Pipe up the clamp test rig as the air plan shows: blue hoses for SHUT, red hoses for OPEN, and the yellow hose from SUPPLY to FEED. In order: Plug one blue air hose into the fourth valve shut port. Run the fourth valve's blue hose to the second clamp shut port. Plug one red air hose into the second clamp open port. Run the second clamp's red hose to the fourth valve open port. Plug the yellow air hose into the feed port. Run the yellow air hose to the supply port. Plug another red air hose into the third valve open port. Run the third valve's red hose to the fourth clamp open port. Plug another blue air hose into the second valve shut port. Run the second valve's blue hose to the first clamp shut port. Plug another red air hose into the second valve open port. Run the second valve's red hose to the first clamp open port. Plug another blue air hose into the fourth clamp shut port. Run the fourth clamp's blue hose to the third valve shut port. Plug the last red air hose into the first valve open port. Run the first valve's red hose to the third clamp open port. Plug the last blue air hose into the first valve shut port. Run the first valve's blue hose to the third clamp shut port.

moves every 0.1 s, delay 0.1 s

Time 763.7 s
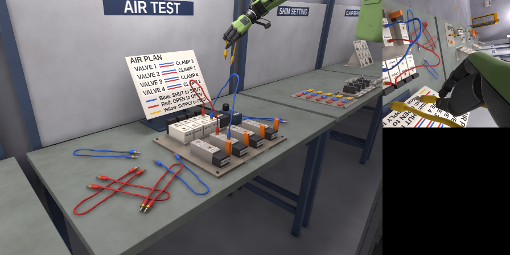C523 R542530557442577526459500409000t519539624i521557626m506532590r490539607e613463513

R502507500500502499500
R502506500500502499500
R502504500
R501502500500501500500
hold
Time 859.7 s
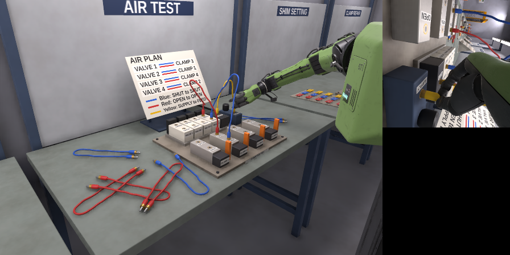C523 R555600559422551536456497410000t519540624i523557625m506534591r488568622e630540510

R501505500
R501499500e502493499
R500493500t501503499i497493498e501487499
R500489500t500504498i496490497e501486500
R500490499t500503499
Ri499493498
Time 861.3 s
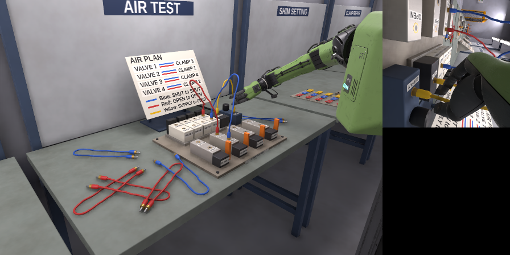C523 R555596559422552536456496410002t519531625i521563626m506533591r488568622e630534510

hold
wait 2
R502500498500499500500
R503500497
R505499497500498500500
R507499497500497500500
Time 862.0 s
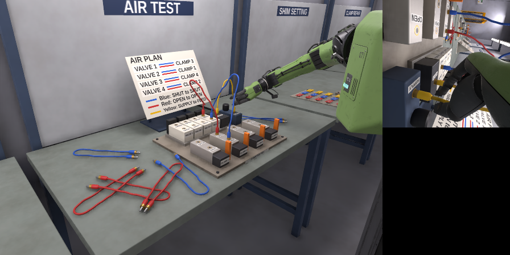C523 R556596558422552535457496410002t519531625i521563626m506533591r488568622e630534509

R509499497500496500500
R511498498500495500500
R513497498500495500500
R514496499500495500500
R515495500500495500500
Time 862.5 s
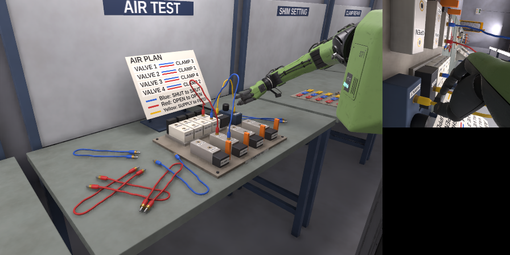C523 R562595557419551528465496406002t519531625i521563626m506533591r488568622e630534509

R515494501500496500500
R514492503500497500500
R512491503500498500500
R511491503
R510492504
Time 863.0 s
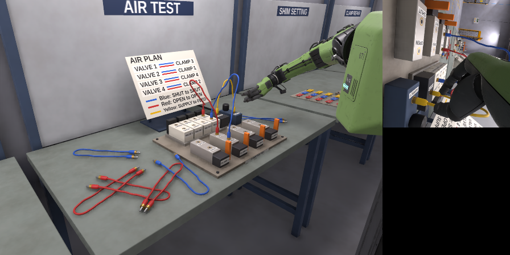C523 R569591558417551523471496404002t519531625i521563626m506533591r488568622e630533510

R509493504
R508494504
R506494504
R506495504
R505496503
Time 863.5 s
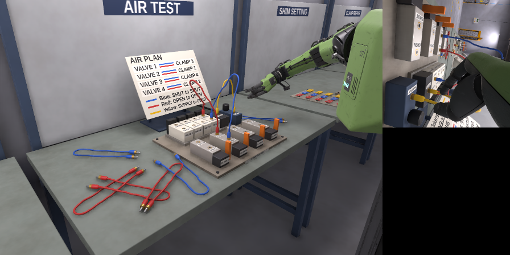C523 R574588560418551524470496405002t519531625i521563626m506533591r488568622e630532510

R504496503
R502497502
R502498502
hold
hold
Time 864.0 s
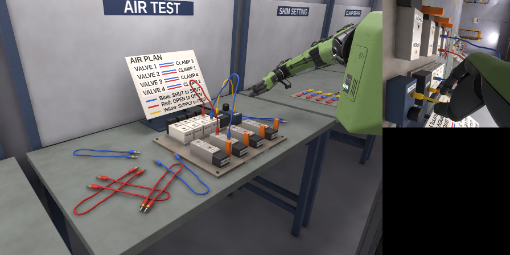C523 R575586562418551524470496405002t519531625i521563626m506533591r488568622e629532510

hold
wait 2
R500497500e500496500
R500491499e500491500
R500485499e500485500
R500481499e500481500
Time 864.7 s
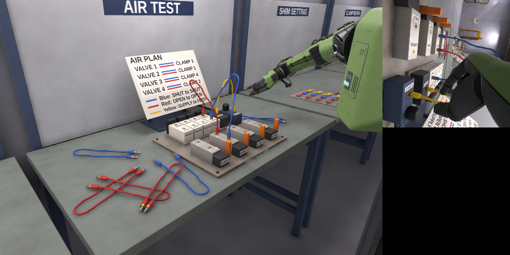C523 R575584562418551524470496405002t519531625i521563626m506533591r488568622e629530510

R500477499e499479500
R500474500e499477501
R500475500e499477500
R500476499e500478500
R500478499e500478500
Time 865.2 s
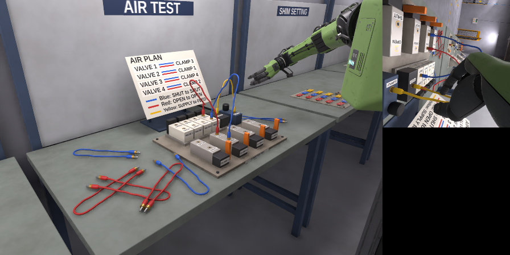C523 R575571562417551523471496404002t519531625i521563626m506533591r488568622e629519510

R500477499e500478500
R500477499e500478500
R500476499e500478500
R500477499e500478500
R500477499e500478500
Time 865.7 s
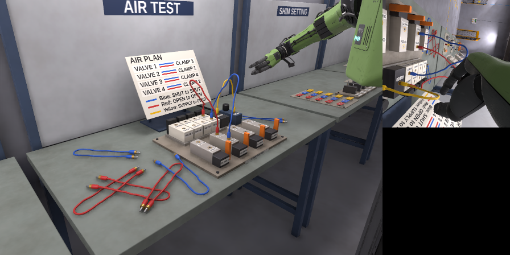C523 R575558562417551523471496404002t519531625i521563626m506533591r488568622e629506510

R500477499e500478500
R500478499e500478500
R500478499e500478500
R500478499e500478500
R500479499e500478500
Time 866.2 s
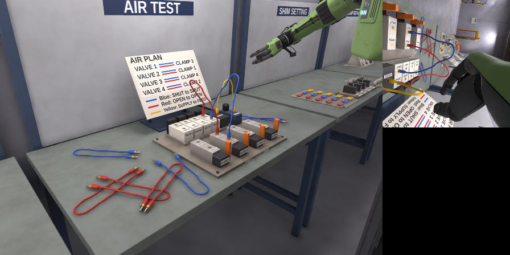C523 R575546562417551523471496404002t519531625i521563626m506533591r488568622e629494510

R500483499e501480499
R500488499e501486499
R500494500
hold
hold
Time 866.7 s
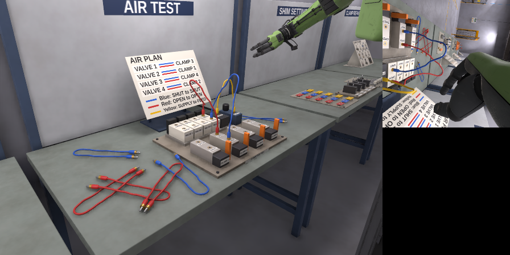C523 R576539562418551524470496405002t519531625i521563626m506533591r488568622e630485510

R499499500
hold
hold
B500500504
B500500513
B500500525
